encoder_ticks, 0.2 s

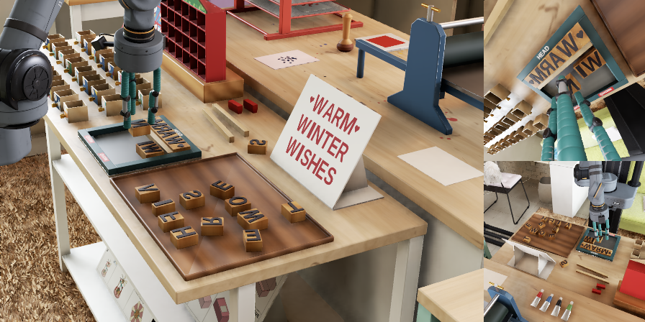R joints 67 -98 30 112 8 39 7, 418 95 72, 1 21 -98, -1 -98 -21, 47. Torso joints 732. Base. Camera -115 -1456 766, 41 80 -44, 89 -45 1
2813,929,2386,3321,2144,2487,2126,47,732,0,0,2048

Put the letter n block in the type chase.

2818,929,2388,3325,2148,2482,2118,43,732,0,0,2048
